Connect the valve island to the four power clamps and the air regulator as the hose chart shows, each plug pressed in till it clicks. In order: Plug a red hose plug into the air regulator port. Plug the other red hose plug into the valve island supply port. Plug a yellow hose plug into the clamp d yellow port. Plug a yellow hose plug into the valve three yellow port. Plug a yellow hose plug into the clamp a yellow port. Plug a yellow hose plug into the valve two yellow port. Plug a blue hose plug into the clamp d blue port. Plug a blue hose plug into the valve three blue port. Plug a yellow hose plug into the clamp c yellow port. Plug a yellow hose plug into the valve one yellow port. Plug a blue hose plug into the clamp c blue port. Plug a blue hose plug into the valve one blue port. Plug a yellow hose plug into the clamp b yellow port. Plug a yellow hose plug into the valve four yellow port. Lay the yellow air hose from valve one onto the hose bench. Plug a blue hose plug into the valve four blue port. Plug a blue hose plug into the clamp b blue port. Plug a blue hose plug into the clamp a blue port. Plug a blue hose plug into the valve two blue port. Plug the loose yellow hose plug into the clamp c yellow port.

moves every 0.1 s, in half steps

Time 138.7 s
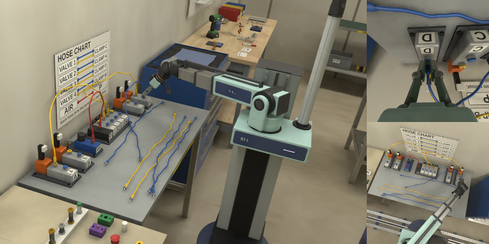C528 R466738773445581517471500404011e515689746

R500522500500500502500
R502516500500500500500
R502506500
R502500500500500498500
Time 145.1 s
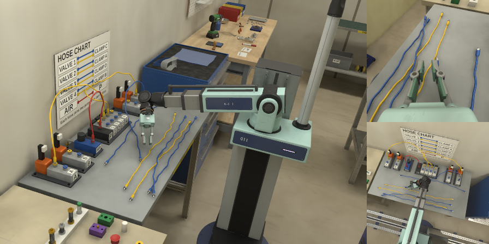C528 R481740637514557419401500483017e497701677

R464534445500502500500
R477550459
R489560476
R496560488
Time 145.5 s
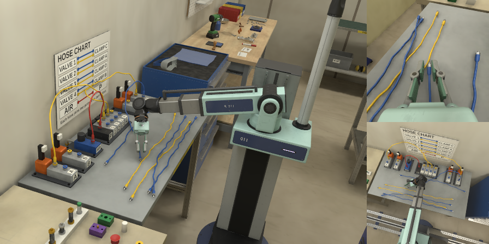C528 R476747629514557419401500484017e492708671

R490544494
R486530496
R484518497
R490514498
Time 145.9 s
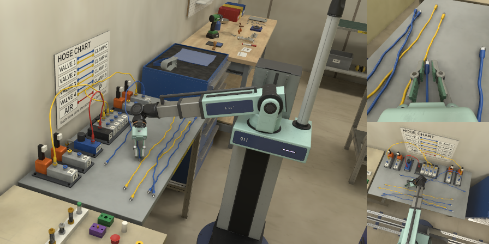C528 R474753628513557419401500484017e490713670

R496510500
hold
hold
hold
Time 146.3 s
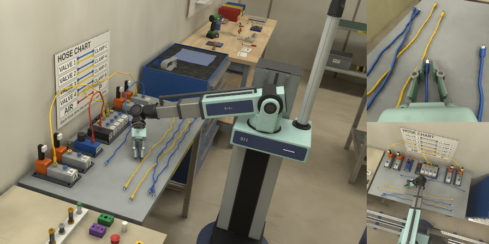C528 R474754628513557419401500484017e490714670

hold
hold
R500500500500500500483
hold
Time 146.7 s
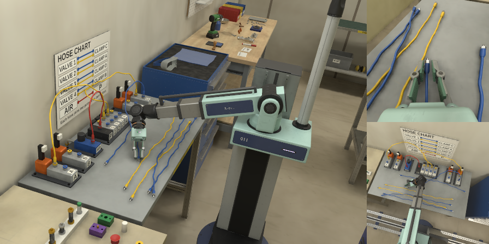C528 R474754628513557419401500484016e490714670

hold
hold
hold
hold
R500494502
